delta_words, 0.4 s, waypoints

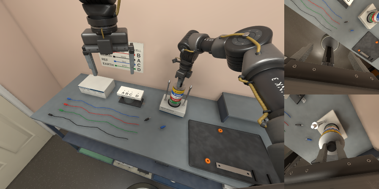R 248 483 564, 0 100 0, 67 0 74, 27. L -94 211 316, 0 100 0, 100 0 9, 110. Base. Camera 741, 0 72 70, 100 0 0

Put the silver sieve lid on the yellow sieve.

R down 6 close 8 L right 0 B500500500
